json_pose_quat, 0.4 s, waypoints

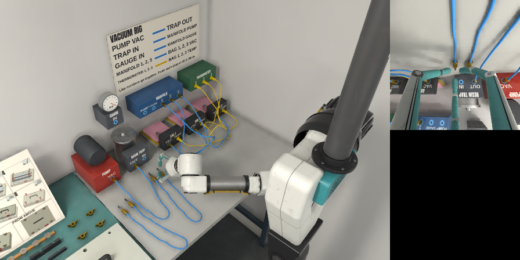R 626 -93 43, 70 -14 -70, 51 79 35, 25, tips 0 -19 200, 16 10 200, -17 9 200. Base. Camera -149 555 1101, 51 -57 -64, -74 -67 0
{"arm": {"position": [0.626, -0.093, 0.043], "rotation": [0.383, 0.321, 0.864, 0.061], "gripper": 0.025, "thumb": [0.000, -0.019, 0.200], "index": [0.016, 0.010, 0.200], "middle": [-0.017, 0.009, 0.200]}, "base": [0.000, 0.000, 0.000]}

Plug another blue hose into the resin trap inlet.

{"arm": {"position": [0.628, -0.094, 0.027], "rotation": [0.376, 0.319, 0.867, 0.066], "thumb": [0.000, -0.018, 0.199], "middle": [-0.016, 0.009, 0.199]}}
